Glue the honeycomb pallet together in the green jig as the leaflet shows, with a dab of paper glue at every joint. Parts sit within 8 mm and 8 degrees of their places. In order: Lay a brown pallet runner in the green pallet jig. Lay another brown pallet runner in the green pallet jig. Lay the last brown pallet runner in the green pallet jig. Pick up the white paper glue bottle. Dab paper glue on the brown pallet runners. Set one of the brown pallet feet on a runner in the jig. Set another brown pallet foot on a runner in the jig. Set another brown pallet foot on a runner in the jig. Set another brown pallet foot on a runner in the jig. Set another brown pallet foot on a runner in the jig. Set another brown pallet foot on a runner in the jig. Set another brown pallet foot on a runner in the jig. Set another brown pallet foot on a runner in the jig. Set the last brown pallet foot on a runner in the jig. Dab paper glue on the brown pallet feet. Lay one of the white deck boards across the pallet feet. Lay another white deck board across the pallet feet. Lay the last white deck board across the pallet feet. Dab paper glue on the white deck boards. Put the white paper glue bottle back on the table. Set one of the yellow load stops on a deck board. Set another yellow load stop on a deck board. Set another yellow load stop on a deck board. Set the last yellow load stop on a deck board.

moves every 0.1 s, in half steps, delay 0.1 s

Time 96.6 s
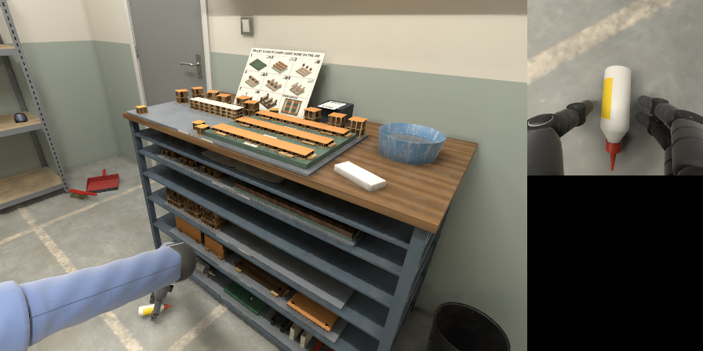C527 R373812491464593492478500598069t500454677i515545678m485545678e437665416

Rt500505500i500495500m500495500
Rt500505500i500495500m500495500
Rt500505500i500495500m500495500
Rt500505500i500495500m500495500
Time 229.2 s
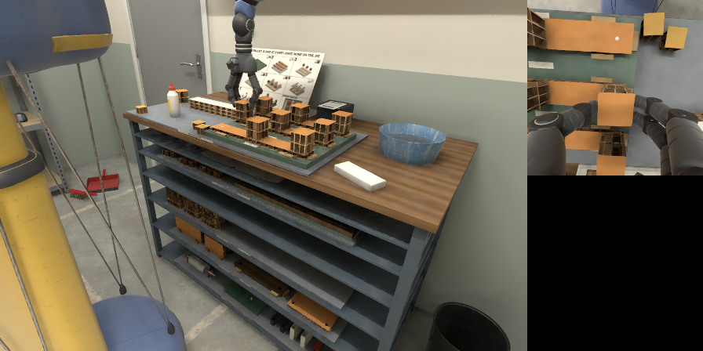C527 R485572530500600500423500564051t500463676i515536678m485536678e553440461

hold
hold
Rt500508499i500493499m500493499
Rt500499500i500499500m500499500
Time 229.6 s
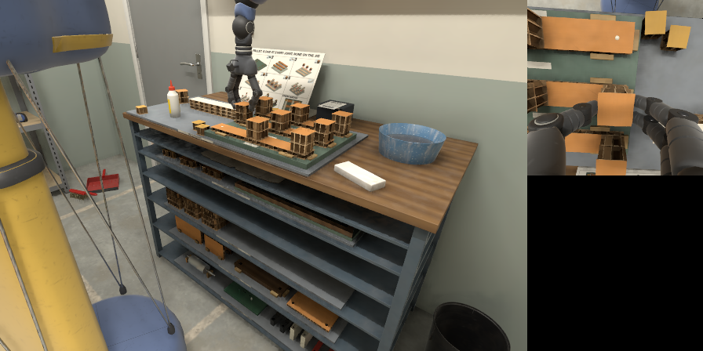C527 R485574530500600500423500564050t500463676i515536678m485536678e553441461

Rt500499500i500501500m500501500
Rt500498500i500503500m500503500
Rt500497500i500504500m500504500
Rt500492500i500508500m500508500
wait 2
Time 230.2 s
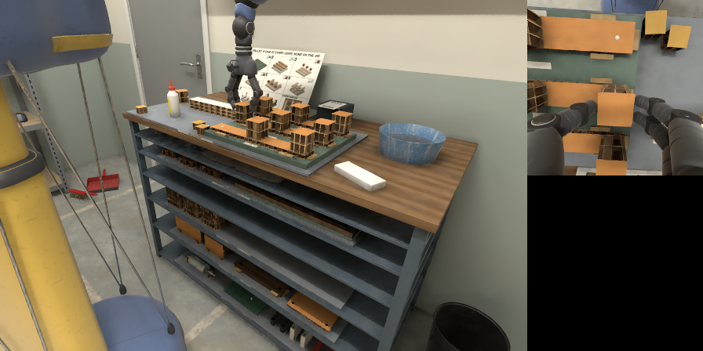C527 R485574530500600500423500564064t500456676i515542678m485543678e553441461

Rm500502500
hold
R497486499
R497466499
R485444512500502500500
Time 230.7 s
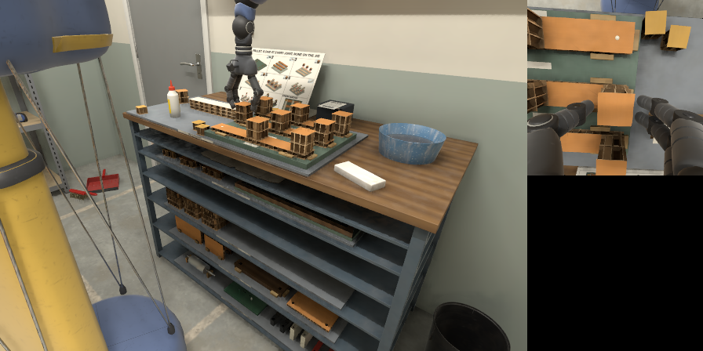C527 R485573530500600500423500564070t500453676i515545678m485545678e553440460

R466430533500504500500e488466530
R443438562500506500500e472466571
R424462584499508498500e457482603
R414486597497510499500e445492621
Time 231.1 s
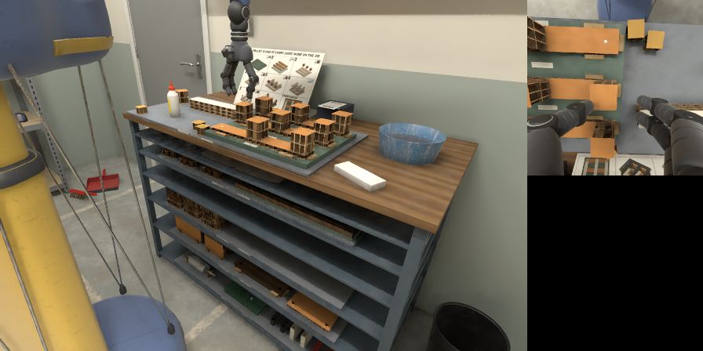C527 R479561536500600501425499566070t500453676i515545678m485545678e550434467

R412500598498510501500
R413500599500510500500
R414504592502510499500
R412502598502510499500e427508602
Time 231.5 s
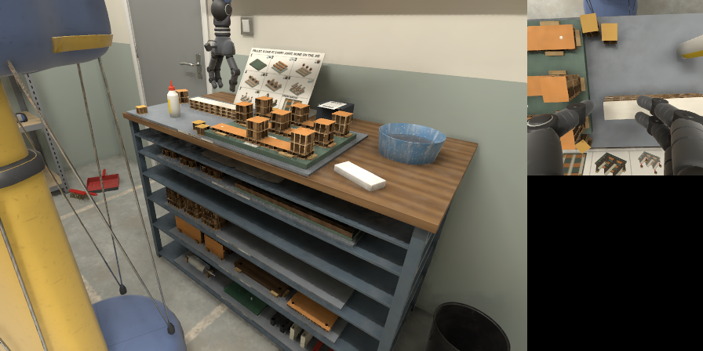C527 R462560557500600499430501571070t500453676i515545678m485545678e537434492

R412504598502510499500e421508598
R411502600503510501500e418510591
R412504598503510501500
R413500599502510499500
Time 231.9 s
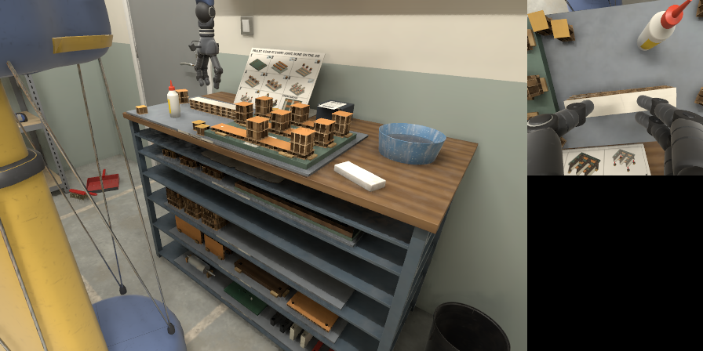C527 R443562577500600499435501576070t500453676i515545678m485545678e520436513

R413506595502510499500
R411504596502508499500e401516576
R414504597502508499500e398512573
R413502599502510499500e392514569
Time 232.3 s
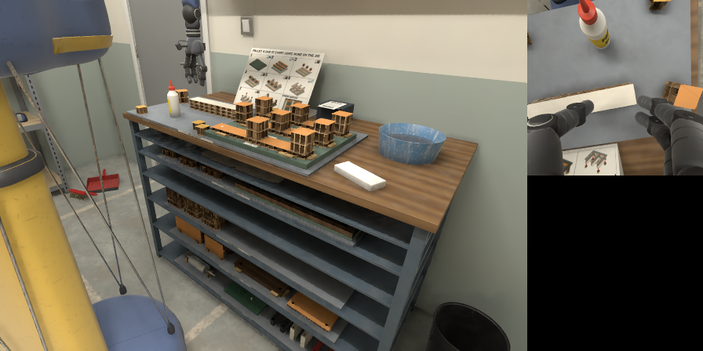C527 R425563598500600499441501580070t500453676i515546678m485545678e500439530

R412504598504510500500e391518563
R414502597504510500500e382500560
R417506593502510499500e368494557
R433514574502508499500e389510544
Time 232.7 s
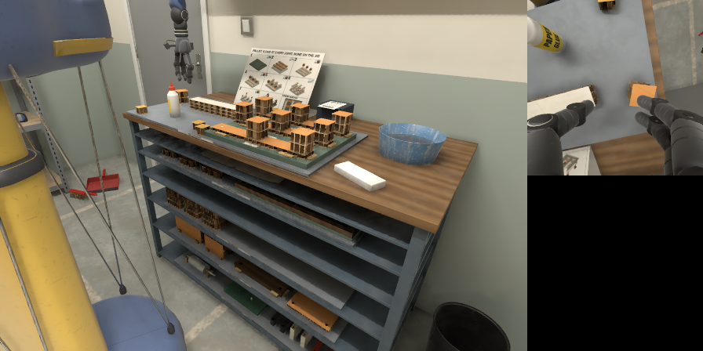C527 R407564619500600499447501585070t500453676i515546678m485545678e476440544

R459524542e433526522
R487522516e473524509
R500518500e492518501
R501506497
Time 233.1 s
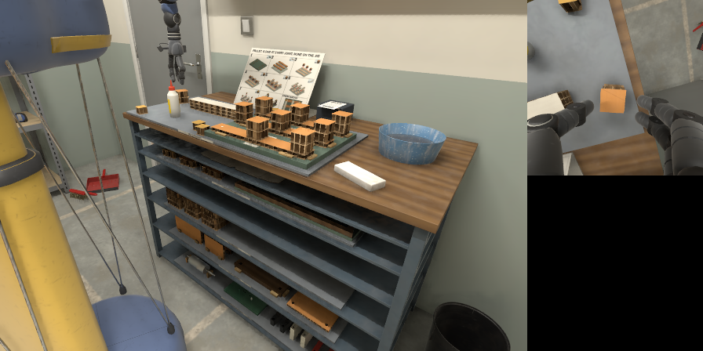C527 R397568630500600499450501586070t500453676i515546678m485546678e460442550

hold
R497500497
hold
hold
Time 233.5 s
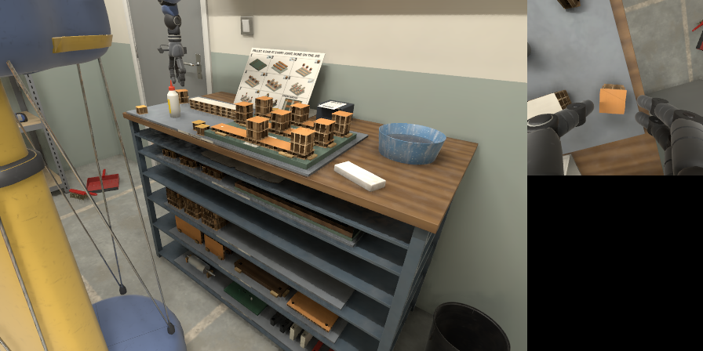C527 R398569630500600500450500586070t500453676i515546678m485546678e460443550

hold
hold
R501496497
hold
